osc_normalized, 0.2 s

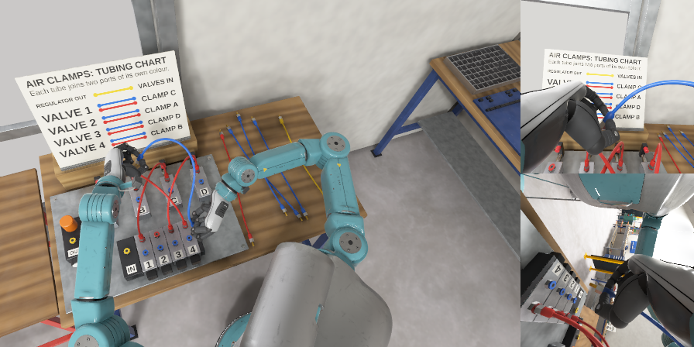R 460 -62 172, 57 54 -62, -65 75 6, 2, tips 19 34 106, 19 57 107, 7 45 63. L 661 -92 286, -4 -77 -64, -96 20 -18, 2, tips 19 -34 106, 19 -57 107, 7 -45 63. Base. Camera 170 172 1125, 22 -46 -86, -78 -61 12

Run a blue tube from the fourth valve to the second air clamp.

[0.001, -0.015, 0.020, 0.068, -0.127, 0.048, 1.00, 0.000, 0.000, 0.000, 0.000, 0.000, 0.000, 0.000, 0.000, 0.000, 0.052, 0.132, -0.246, -0.157, 0.114, 0.109, 1.00, 0.000, 0.000, 0.000, 0.000, 0.000, 0.000, 0.000, 0.000, 0.000, 0.000, 0.000, 0.000]
